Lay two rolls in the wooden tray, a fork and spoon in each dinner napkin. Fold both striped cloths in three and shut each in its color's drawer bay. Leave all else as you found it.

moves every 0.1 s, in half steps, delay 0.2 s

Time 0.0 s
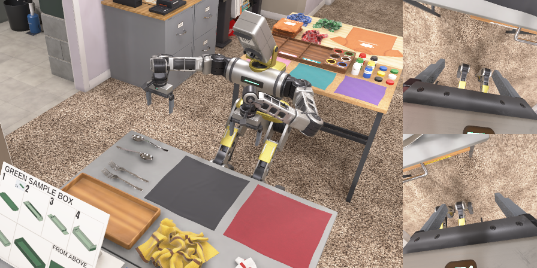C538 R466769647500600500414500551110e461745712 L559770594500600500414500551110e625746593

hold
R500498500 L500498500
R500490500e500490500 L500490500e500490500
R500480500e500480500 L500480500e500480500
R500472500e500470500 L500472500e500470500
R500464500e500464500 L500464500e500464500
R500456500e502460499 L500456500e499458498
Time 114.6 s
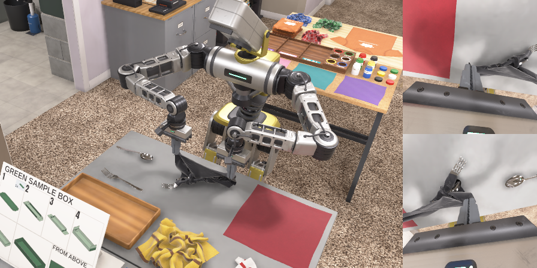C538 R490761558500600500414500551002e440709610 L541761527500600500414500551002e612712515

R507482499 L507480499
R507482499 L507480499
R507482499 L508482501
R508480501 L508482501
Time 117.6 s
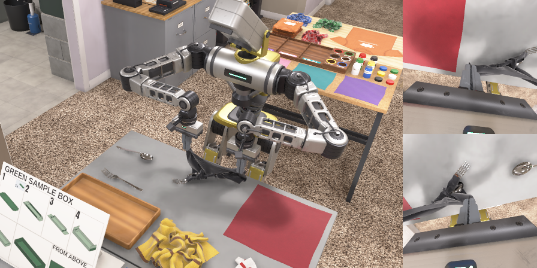C538 R500761562500600500414500551002e443710606 L550761532500600500414500551002e620712516

R514534517 L512536516
R512532516 L512536518
R512532516 L512534518e511508504
R514534517 L514534517
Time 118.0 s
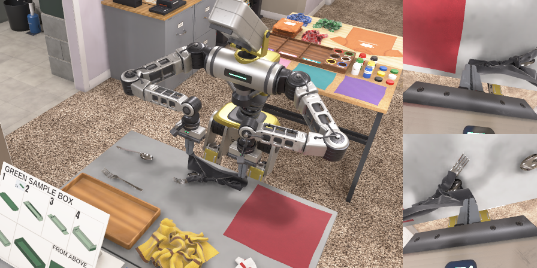C538 R503769566500600500414500551002e443714606 L553769535500600500414500551002e623716518

R514534517 L514532517
R512534518 L512532518
R512534518 L512530518
R512534518 L512530518
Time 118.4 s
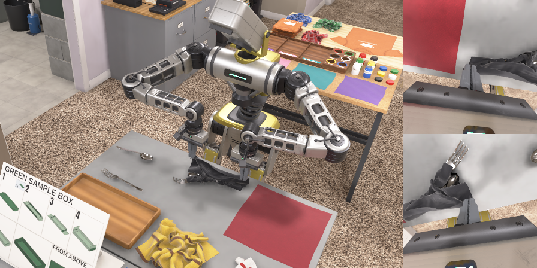C538 R506777570500600500414500551002e444719607 L556777539500600500414500551002e625718519

R512534518 L511530520
R511532517 L509528518
R508526514 L508522514
R506520511 L506514511
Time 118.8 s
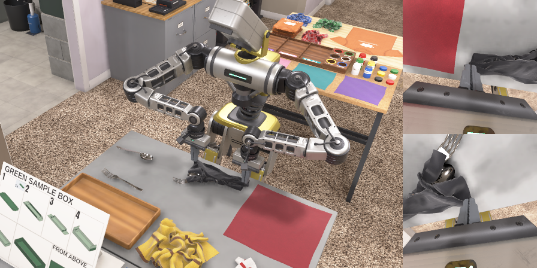C538 R508784574500600500414500551002e445723608 L558783543500600500414500551002e626722521

R504510505 L504506505
L501502502
R500500500
hold
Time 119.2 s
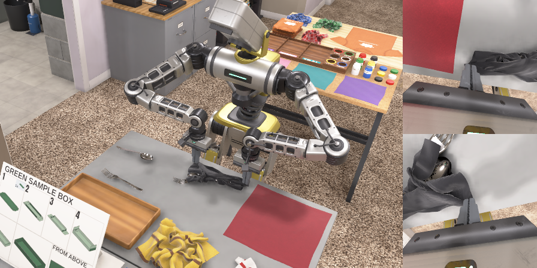C538 R509787575500600500414500551002e446725608 L559785545500600501414500551002e627723521

R500500500500500500526
hold
hold
hold
hold
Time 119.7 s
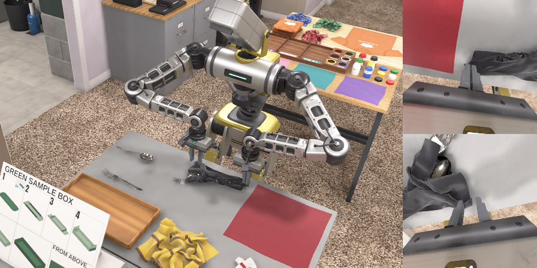C538 R509787575500600500414500551028e446725608 L559785545500600501414500551002e627723521

hold
R498486501
R494470502
R488454504
R481444508500502500504
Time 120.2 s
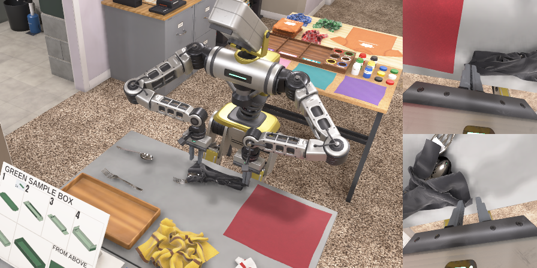C538 R509783575500600500414500551028e445723608 L559785545500600501414500551002e627723521

R469444506500510500500
R457450503500518500503
R447460501500524500500
R445468498500528500500
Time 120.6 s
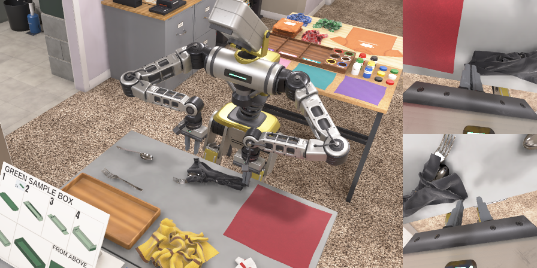C538 R502772576500600500418500558031e440716613 L559785545500600501414500551002e627723521

R443474496501530502500
R445480495501530502503
R445486495500530500500
R445490495500530500500
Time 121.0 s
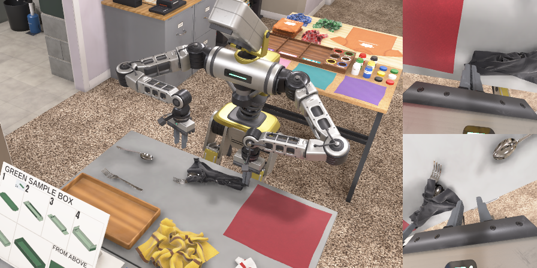C538 R490765576500600500433500574033e435712623 L559785545500600501414500551002e627723521

R445492495500532500500
R447494494500530500500
R456498496500524500500
R470500498500516500505
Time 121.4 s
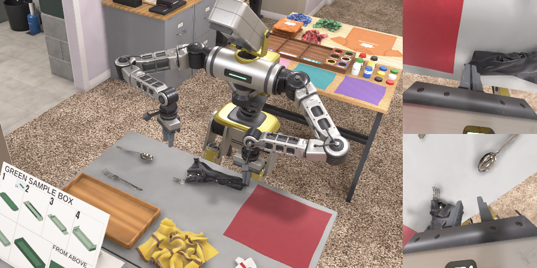C538 R478764575500600500452500588034e433710631 L559785545500600501414500551002e627723521

R484500500501508502500
R494500499501502502497
R500500500500500500500
hold
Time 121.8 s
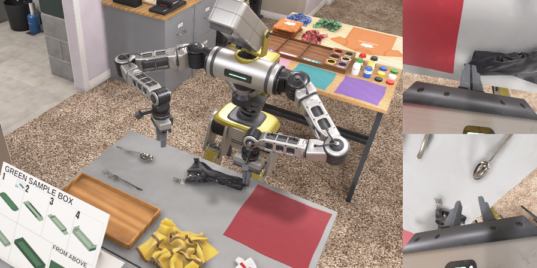C538 R473763574500600501459499591036e433709633 L559785545500600501414500551002e627723521

hold
hold
R509504485500506500500
R519506472500514500504
R529512459500522500500e512506447
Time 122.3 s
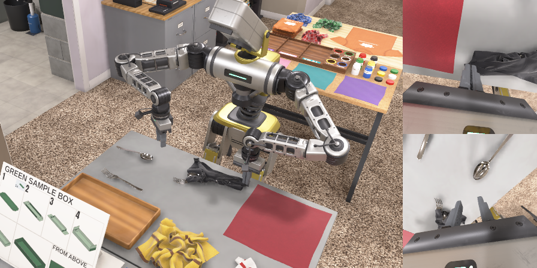C538 R474764573500600500461500592036e433709632 L559785545500600500414500551002e627723521

R536518449500526500500e518508435
R538524445500526500500
R537528447498524501500
R537534450498522501500
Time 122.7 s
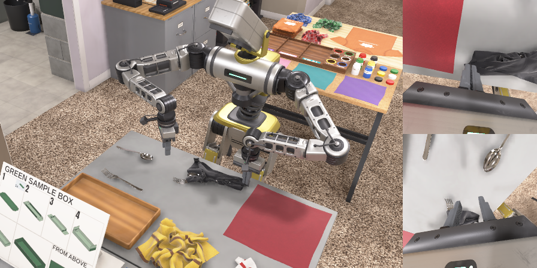C538 R481768563500600501478499598040e437712619 L559785545500600500414500551002e627723521

R538538455500520500505
R538542457500516500500
R534544463497512500500
R526540472499510498497
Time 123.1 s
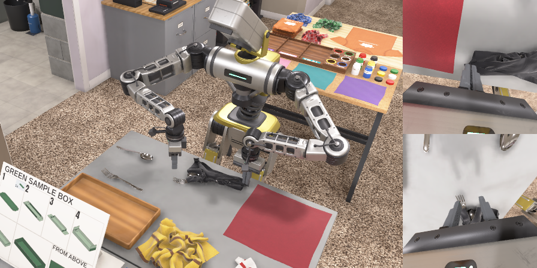C538 R490776552500600501493499600045e444717607 L559785545500600500414500551002e627723521

R518530481500506500500
R510516490
hold
hold
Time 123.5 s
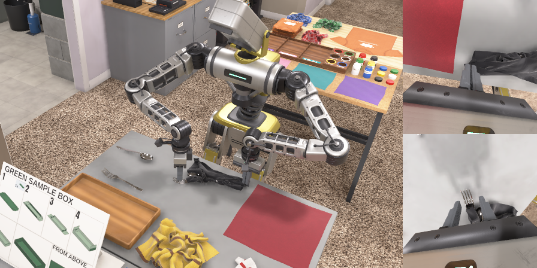C538 R494783548500600501498499600042e448721602 L559785545500600501414500551002e627723521

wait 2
R500500500500500500503
R502504499500502500500
R500508497500504500494
R502514496500504500500
